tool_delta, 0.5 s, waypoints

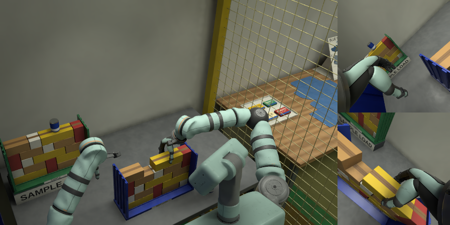R 44 988 1073, -3 97 -24, -56 19 81, 47, tips 13 9 105, 18 68 105, 4 68 106. L -224 912 912, 6 100 5, 52 0 -85, 62, tips 13 -2 105, 18 -76 106, 3 -76 105. Base. Camera 1188, 3 58 82, 100 -5 0

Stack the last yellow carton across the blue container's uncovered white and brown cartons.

R500500500500500500515t500492500i500509500m500509500 L500500500500500500501t500500500i500499500m500500500 B500500500
